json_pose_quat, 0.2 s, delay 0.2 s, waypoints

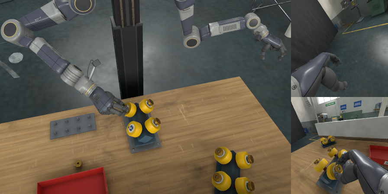R 422 -129 126, 1 71 -70, 98 12 13, 21, tips 15 29 124, 24 64 126, 6 66 125, -10 43 56, -22 42 51. L 266 698 80, 19 16 -97, -49 -84 -23, 62, tips 15 -8 124, 24 -85 125, 6 -85 125, -10 -40 67, -21 -39 59. Base. Camera 1009 -188 870, -63 16 -76, 26 97 0
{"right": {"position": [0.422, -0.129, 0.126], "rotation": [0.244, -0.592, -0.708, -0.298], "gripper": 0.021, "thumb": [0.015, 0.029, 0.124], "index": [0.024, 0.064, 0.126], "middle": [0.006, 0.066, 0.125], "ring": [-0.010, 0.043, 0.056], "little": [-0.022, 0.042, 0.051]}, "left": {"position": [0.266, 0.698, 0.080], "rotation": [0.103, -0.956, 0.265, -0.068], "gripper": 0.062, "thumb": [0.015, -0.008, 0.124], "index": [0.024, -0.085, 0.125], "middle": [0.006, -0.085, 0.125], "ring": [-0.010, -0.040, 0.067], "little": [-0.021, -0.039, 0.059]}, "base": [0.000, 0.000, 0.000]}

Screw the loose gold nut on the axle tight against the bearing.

{"right": {"position": [0.422, -0.130, 0.124], "rotation": [0.282, -0.688, -0.618, -0.256], "gripper": 0.006, "thumb": [0.017, 0.046, 0.120], "index": [0.022, 0.053, 0.123], "middle": [0.006, 0.059, 0.122], "little": [-0.021, 0.041, 0.051]}, "left": {"gripper": 0.061, "thumb": [0.015, -0.009, 0.124], "index": [0.024, -0.084, 0.125], "ring": [-0.010, -0.040, 0.066]}}
